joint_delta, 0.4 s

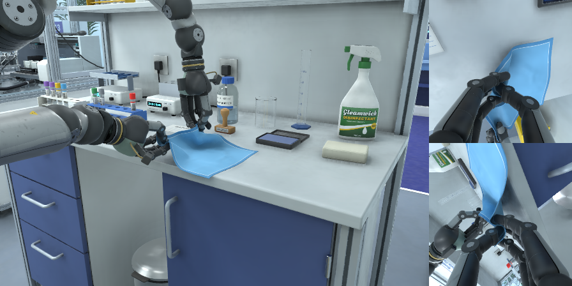R joints 62 -17 -99 87 -13 -24 -86, 267 462 911, 0 92 -39, -42 -35 -84, 0, tips 0 -3 145, 23 -3 144, 0 13 150, -23 -4 144. L joints 18 132 -55 119 -36 20 -90, 290 592 925, 15 -3 -99, 96 -24 15, 0, tips 0 0 143, 23 7 144, 0 -14 150, -23 4 144. Torso joints 682. Camera 847 -145 1176, -54 78 -31, 82 57 0

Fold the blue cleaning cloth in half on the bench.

R453514555500465501603500t500512494i500500500m500484494r500501500 L628540343525595459567500t500490495i500500500m500517494r500500500
